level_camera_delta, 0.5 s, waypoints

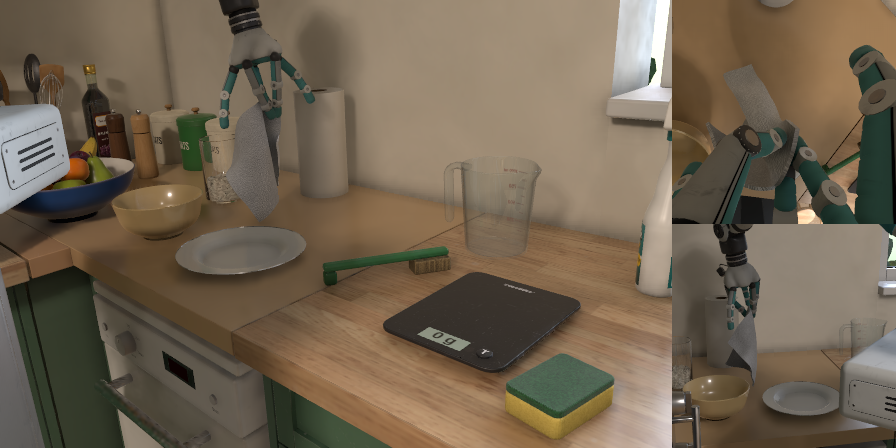R -134 170 1189, 21 97 -9, 33 -16 -93, 1, tips 0 -10 147, 89 -29 145, 7 4 151, -3 8 150, -89 -29 145. Camera 390, -2 32 95, 100 5 0

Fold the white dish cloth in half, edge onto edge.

R588552500507498500539t500535471i501500500m475471472r521469471l500500500
